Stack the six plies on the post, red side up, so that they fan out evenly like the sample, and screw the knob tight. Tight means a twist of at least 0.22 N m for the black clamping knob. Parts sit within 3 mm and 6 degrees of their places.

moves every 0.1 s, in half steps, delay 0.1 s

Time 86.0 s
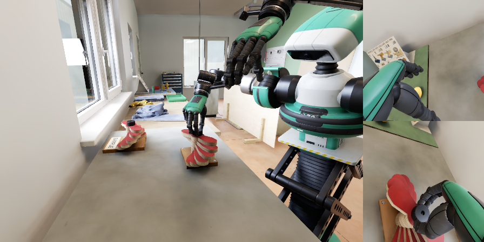C517 R517564415501600500429500430031t514521624i524566625m506567626r490543556l478542551e552520516 L541513362501600500584499554096t515512623i521394624m504394625r487393622l472396602e626494326

R502502502504608501500
R502502502504610501500
R502502502504610501500t504518496e460438404
R502502502504610501500e467438391
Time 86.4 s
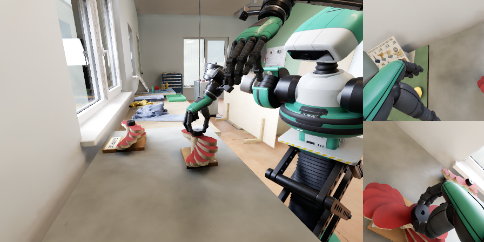C517 R516564415501600498400501503031t515521624i524566625m506567625r490544556l478542551e545510501 L541513363501600500584499554096t515512623i521394624m504394625r487393622l472396602e626494326

R502500502506610501500e475444391
R502500502506612501500
R502500500504608499500e485480405
R502500500504572499500
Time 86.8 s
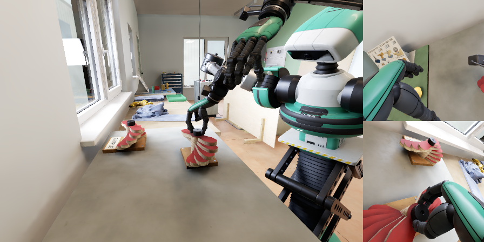C517 R517564416500600499439501579031t516521624i524567625m506567626r490544556l478542551e540502480 L541513362501600500584499554096t515512623i521394624m504394625r487393622l472396602e626494326

R502500500502530500500
hold
hold
R500500498502504498500t501515497i499492498m499492497
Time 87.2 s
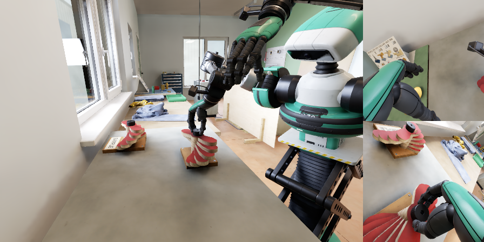C517 R517564416500600500445500583031t517521624i524567625m506567626r490544556l478542551e540501477 L541513363501600500584499554096t515512623i521394624m504394625r487393622l472396602e626494326

R500500498502508498500t500506499i499497499m500497499e502492490
Rt500499500i500501500m500501500
R502498498500494500500i500501500
R502500500498454500500t501498500i500501500m500501500
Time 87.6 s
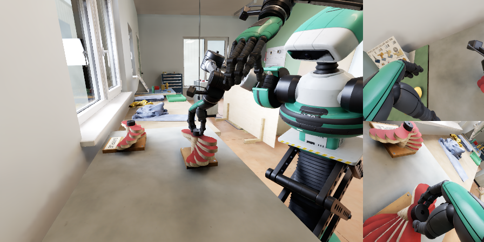C517 R517564416500600501446500584034t516520624i524569626m506569626r490544556l478542551e540500476 L541513362501600500584499554096t515512623i521394624m504394625r487393622l472396602e626494326

R500500500498412500500t500498500i500502500m500502500
R500498498498394500500t500495500i500504500m500505500e517512587
R500498498498390500500t499495500i500508500m500508500r500499502l500499501
R502500498498388500500t499498500r500498506l500498503
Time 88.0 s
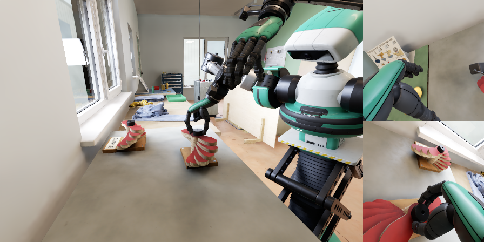C517 R517564415501600500401501517045t516515624i524575626m506576626r490543557l478542551e543504493 L542513362501600500584499554096t515512623i521394624m504394625r487393622l472396602e626494326

R502500498498388500500t499501500m500503499r500498504l500498505e534556605
R502500500498390500500r500498506
R502498498498390500500r500499505l501498504
R502500500496392499500r500499505l501498503
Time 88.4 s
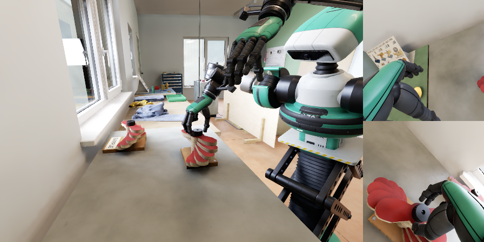C517 R517564415501600502415501447046t515517624i524577626m506577625r490540563l478540556e550516512 L541513363501600500584499554096t515512623i521394624m504394625r487393622l472396602e626494326

R500498500496398499500r500500502l501499503
R500498502496402499500r500500501
R500498500496402499500r500500501
R500500500496402499500l500501501
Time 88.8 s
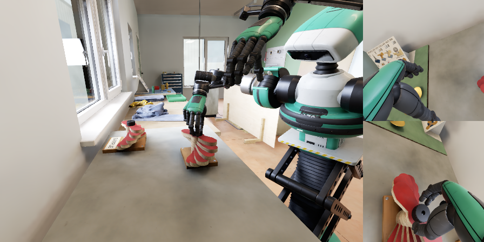C517 R518564415499600501474501403045t515517624i524577626m506577625r490540566l479539559e553522516 L542513362501600500584500554096t515512623i521394624m504394625r487393622l472396602e626494326

R502500500498398498500
R502498502498394498500e462478445
R502498502498392498500
R500498500498390498500
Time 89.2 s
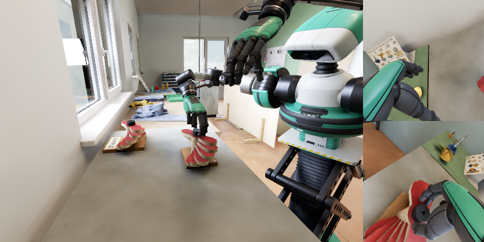C517 R518564416499600500550501413045t515517624i524577626m506577625r490540566l479539560e546518506 L541513363501600500584500554096t515512623i521394624m504394625r487393622l472396602e626494326

R502500500500388498500e453482409
R502500500500388498500
R500498502500390498500e469488404
R500498502502390498500e478482406
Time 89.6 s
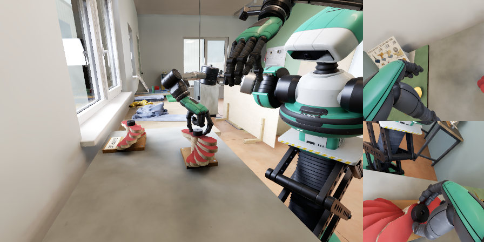C517 R518564416499600498598500478045t515517624i524577626m506577625r490540566l479539560e538516487 L541513362501600500584499554096t515512623i521394624m504394625r487393622l472396602e626494326

R500498502502388498500
R500498500502408498500e493486433
R502498500502452498500
hold
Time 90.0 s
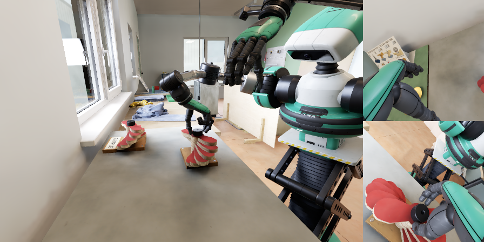C517 R518564416501600499592500540045t515517624i524577626m506577625r490540566l479539560e536513474 L542513362501600500584499554096t515512623i521394624m504394625r487393622l472396602e626494326

hold
hold
Rt500505500i500494500m500496500
hold
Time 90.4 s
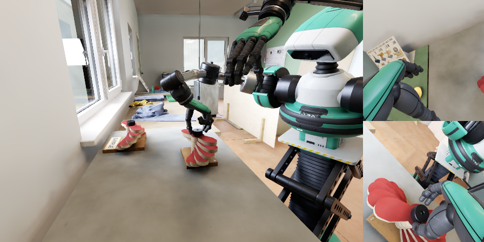C517 R518564416501600500592500539041t515518624i524574626m506575625r490540566l479539560e536513474 L541513362501600500584499554096t515512623i521394624m504394625r487393622l472396602e626494326

Ri500494500m500496500
Rt499499500i500494500m500496500
Ri500494500m500496500
Ri500494500m500496501
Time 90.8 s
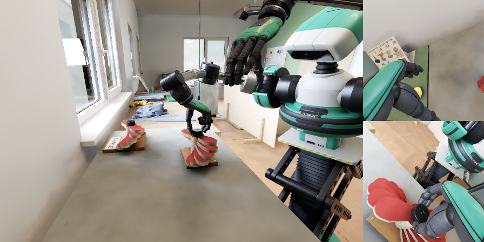C517 R518564416501600500592500539036t515518624i524568626m506571625r490540566l479539560e536513474 L541513362501600500584499554096t515512623i521394624m504394625r487393622l472396602e626494326

Ri499494500m500496501
R500500500i499499499m500495500
Rm500494499
Rt500504500i500495499m500498499
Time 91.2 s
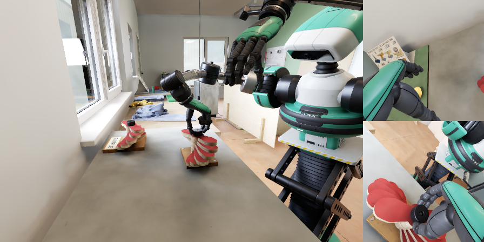C517 R518564416501600500592500539034t515517624i524567625m506567626r490540566l479539560e536513474 L542513363501600500584499554096t515512623i521394624m504394625r487393622l472396602e626494326

Rt501511498i499492498m500496498r500500498l500500499
Rt501517497i499489498m500493497r500500497l501500497
R500500500500520502500t501519496i498488497m500491497
R500500498502564502500t501512498i499491498m500494498r500500497
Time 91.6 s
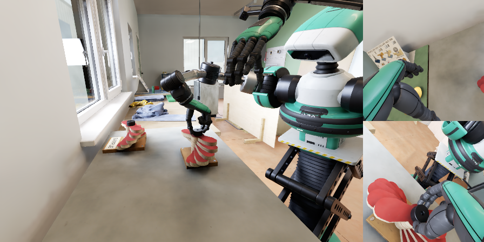C517 R518564416500600500594500534031t515520624i524565626m506567625r490540564l479539557e536513475 L542513362501600500584499554096t515512623i521394624m504394625r487393622l472396602e626494326

R500500498502598500500t501513498m500493498r500500497l501500498e509510565
R500502498500608500500t502515497i498490497l500500498
R500502498500610500500t502517497i498489497m499492497r500500497l500500498e524506593
R498500498500612500500m499491497r500500497l500500498
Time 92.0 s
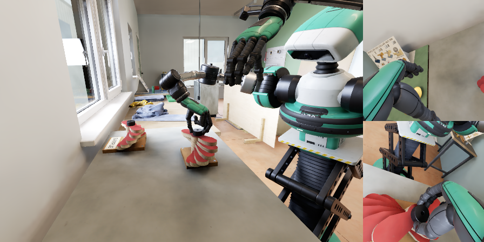C517 R518564416500600501592501460031t514520624i524564626m507567625r490540561l479539555e539515491 L542513362501600500584499554096t515512623i521394624m504394625r487393622l472396602e626494326

R498500500500612500500t503518496l500501498
R498502500498610502500r500501497l500501498e547516591
R498502500500610502500
R500502500500608500500
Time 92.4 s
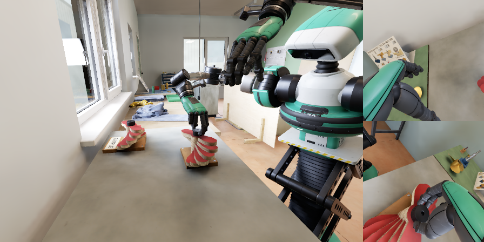C517 R518564415500600501523501403030t514520624i525565626m506566625r490541557l479540552e547518509 L542513362501600500584499554096t515512623i521394624m504394625r487393622l472396602e626494326

R500502500500604500500r499501499l500501499
R500502502500600502500
R500502502500598502500t505517497r500501499l500501499
R500502502502598500500
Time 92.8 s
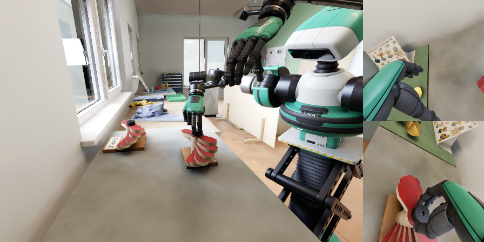C517 R517564415500600500451500413030t514520624i525565626m506567625r490542556l478542551e553522517 L541513362501600500584499554096t515512623i521394624m504394625r487393622l472396602e626494326

R500502502502600500500r500502499
R502502502504604501500
R502502502504608501500e465448440
R502504502504612501500
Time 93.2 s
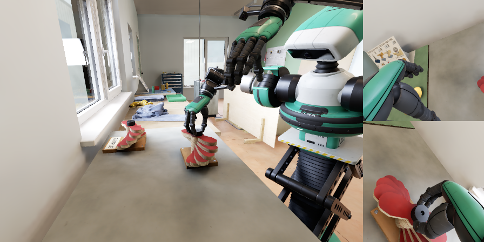C517 R516564415501600499407500462030t515520624i525565626m506567625r490543556l478542551e549515510 L541513363501600500584499554096t515512623i521394624m504394625r487393622l472396602e626494326

R504502503504612501500
R504502503504612501500e466442395
R504502503504612501500e475446393
R504502503504610501500
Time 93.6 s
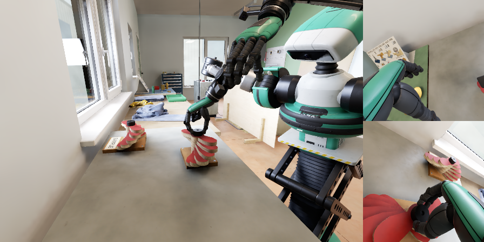C517 R516564416500600499415500552030t516520624i525565626m506566625r490543556l478542551e542504490 L541513363501600500584499554096t515512623i521394624m504394625r487393622l472396602e626494326

R504502501504608499500e484482409
R504502501504574499500
R504502499502530498500
hold
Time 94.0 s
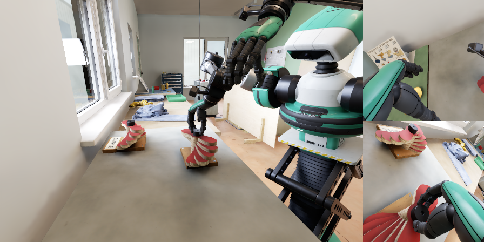C517 R517564416500600500444500583030t516520624i525565626m506567625r490543556l478542551e540502477 L541513362501600500584499554096t515512623i521394624m504394625r487393622l472396602e626494326

hold
R502500498502504500500t501514497i498490497m500493498
R502500498502508500500t500506499i499496499m500497499e504488491
Rt500499500i500501500m500501500
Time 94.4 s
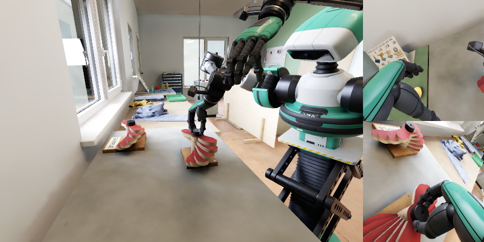C517 R517564416500600500447500585032t515520624i525566626m506567626r490543556l478542551e540501476 L541513362501600500584499554096t515512623i521394624m504394625r487393622l472396602e626494326

R502500498500494498500i500501500
R502500498500454498500t501498500i500501500m500501500e508490528
R500500498498412500500t501497500i500501500m500501500
R502500498498394500500t500495500i500504500m500504500
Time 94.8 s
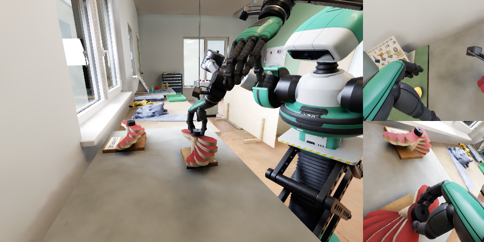C517 R517564415500600500416500555037t516517624i525569626m506570626r490543556l478542551e542500483 L541513362501600500584499554096t515512623i521394624m504394625r487393622l472396602e626494326

R502500498498390500500t500495500i500512499m500509499r500499502l500500503
R502500498498388500500t499498500i499511499r500498506l500499504
R502498498498388500500t499502500i499505499m500504500r500498504l501497504
R502498500498388500500r500498506l501498505
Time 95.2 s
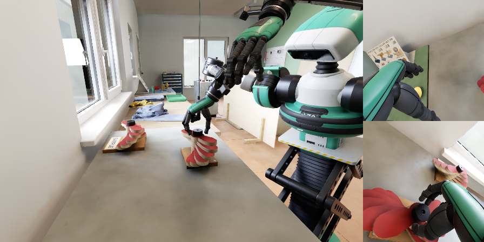C517 R517564415501600501401501486049t515515624i524579625m506578625r490541560l478540555e546510504 L541513362501600500584499554096t515512623i521394624m504394625r487393622l472396602e626494326

R502498500498390500500r500499505l500500503
R502500500498394502500i500499500l500500503
R500500500496398499500
R500500500496400499500r500500501
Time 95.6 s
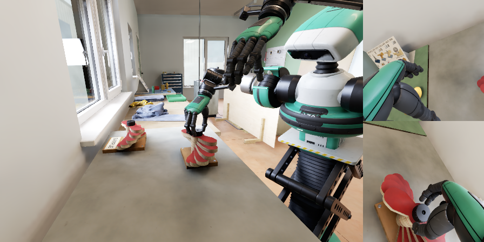C517 R517564415500600501449501414045t515517624i524577625m506577626r490540565l478539559e553521516 L542513362501600500584499554096t515512623i521394624m504394625r487393622l472396602e626494326

R500498500496402499500r500500501l501500501
R500498502498402498500
R502498502498398498500
R502498502498394498500
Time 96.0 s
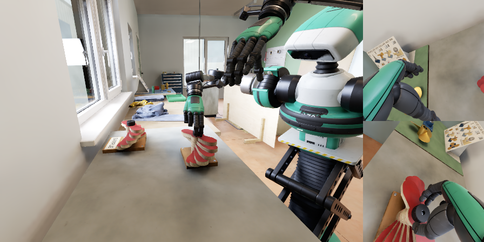C517 R518564415499600501511501401045t515517624i524577625m506577626r490540566l479539559e550521513 L541513363501600500584500554096t515512623i521394624m504394625r487393622l472396602e626494326

R502500500498390498500e459480430
R502500500498388498500
R500498502500388498500
R500498502500388498500e462484405
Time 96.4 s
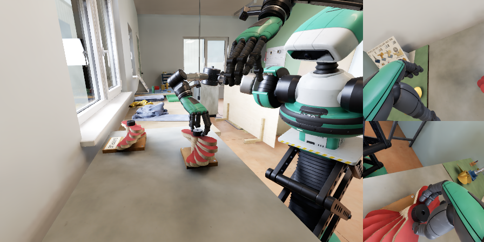C517 R518564416499600500581501441045t515517624i524577625m506577626r490540566l479539560e541518497 L541513362501600500584500554096t515512623i521394624m504394625r487393622l472396602e626494326

R502498500500388498500
R502498500502390498500e477482403
R500500502502390498500
R500498502502410498500e492490437
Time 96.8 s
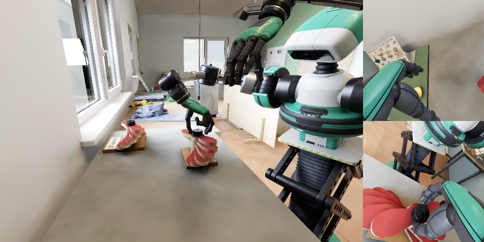C517 R518564416500600499596500527045t515517624i524577625m506577626r490540566l479539560e536515478 L541513362501600500584499554096t515512623i521394624m504394625r487393622l472396602e626494326

R500498500502452498500
hold
R502498500502498500500
hold
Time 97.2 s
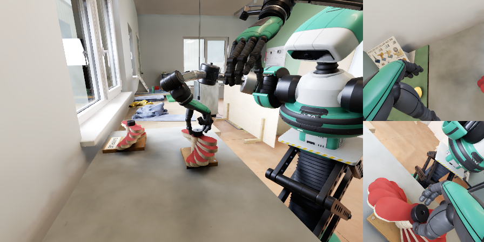C517 R518564416500600500592500539045t515517624i524577625m506577626r490540566l479539560e535514474 L541513363501600500584499554096t515512623i521394624m504394625r487393622l472396602e626494326

Rt500505500i500495500m500494500
hold
Rt500505500i500495500m500494500
Rt500499500i500495500m500494500
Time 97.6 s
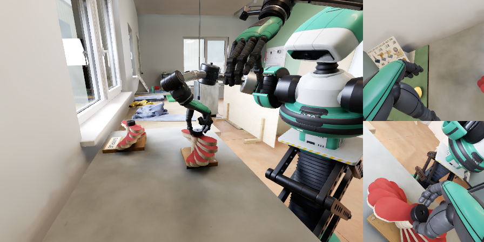C517 R518564416500600500592500539037t515520625i524572625m506571626r490540566l479539560e535514474 L541513362501600500584499554096t515512623i521394624m504394625r487393622l472396602e626494326

Rt500499500i500495500m500494500
Ri500495500m500494500
Ri500495500m500499499
Ri500495500
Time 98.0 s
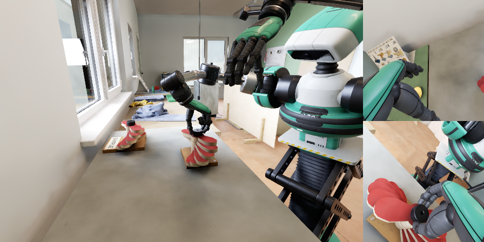C517 R518564416500600500592500539034t515518625i524567625m506568626r490540566l479539560e535514474 L542513362501600500584499554096t515512623i521394624m504394625r487393622l472396602e626494326

Rt500504500i499499500m500497499
Rt501511498i499497499m500493498r500500498l500500499
Rt501515497i499495498m500491497r500500497l500500497
Rm500492497
R500500500500520500500i499493499m500491498r500500497l501500497
R500500500500564500500r500500497l501501498e505500538
